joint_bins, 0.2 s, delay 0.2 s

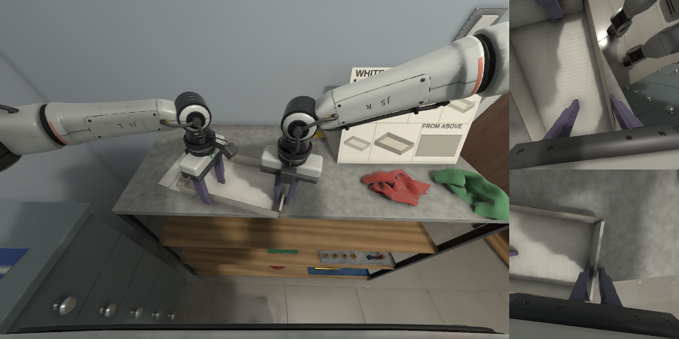R joints 115 19 -125 105 -72 60 90, 420 -82 921, 1 0 -100, -29 -96 0, 23. L joints 90 32 -97 98 -90 84 -46, 455 123 910, -2 1 -100, -93 37 2, 73. Torso joints 384. Base. Head 0 49. Camera 147 0 1351, 66 0 -75, 0 -100 0

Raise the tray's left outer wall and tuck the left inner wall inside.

129 129 128 129 128 128 128 45 128 128 128 128 128 128 128 145 128 128 128 128 128 128
